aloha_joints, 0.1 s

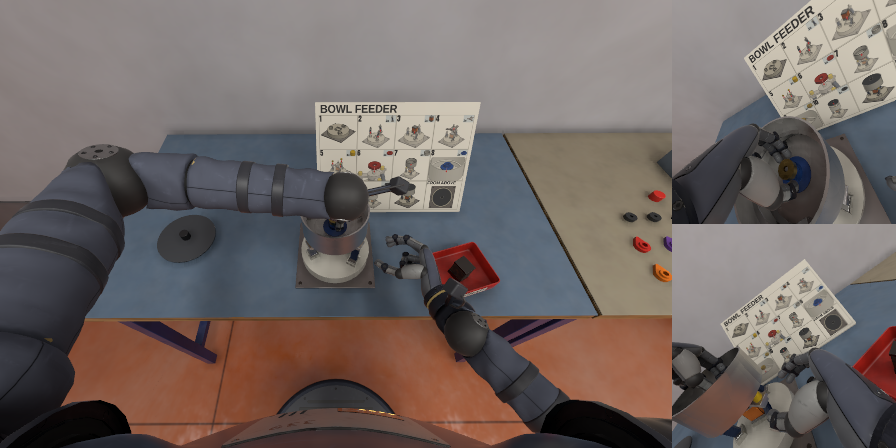R joints -19 34 -26 120 -32 -19 134, 435 -113 123, 47 82 -31, 87 -50 -1, 46, tips 15 17 124, 24 77 126, 6 77 125, -10 40 66, -21 39 59. L joints 77 16 -98 105 39 -94 108, 501 0 164, 0 0 -100, -96 -27 0, 33, tips 15 -23 124, 24 -71 126, 6 -71 125, -10 -41 66, -21 -39 60. Torso joints 799. Base. Head 0 55. Camera 123 -1 679, 57 0 -82, 0 -100 0
[1.342, 0.275, -1.704, 1.840, 0.686, -1.645, 1.890, 0.34, 0.015, -0.023, 0.124, 0.024, -0.071, 0.126, 0.006, -0.071, 0.125, -0.010, -0.041, 0.066, -0.021, -0.039, 0.060, -0.323, 0.601, -0.460, 2.090, -0.567, -0.323, 2.338, 0.48, 0.015, 0.017, 0.124, 0.024, 0.077, 0.126, 0.006, 0.077, 0.125, -0.010, 0.040, 0.066, -0.021, 0.039, 0.059, 0.799, 0.000, 0.000, 0.000, -0.001, 0.959]

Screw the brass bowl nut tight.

[1.344, 0.267, -1.705, 1.832, 0.694, -1.655, 1.892, 0.35, 0.015, -0.023, 0.124, 0.024, -0.070, 0.126, 0.006, -0.070, 0.125, -0.010, -0.041, 0.065, -0.021, -0.039, 0.059, -0.323, 0.601, -0.460, 2.090, -0.566, -0.324, 2.338, 0.47, 0.015, 0.017, 0.124, 0.024, 0.077, 0.126, 0.006, 0.077, 0.125, -0.010, 0.040, 0.065, -0.021, 0.039, 0.059, 0.799, 0.000, 0.000, 0.000, -0.001, 0.958]
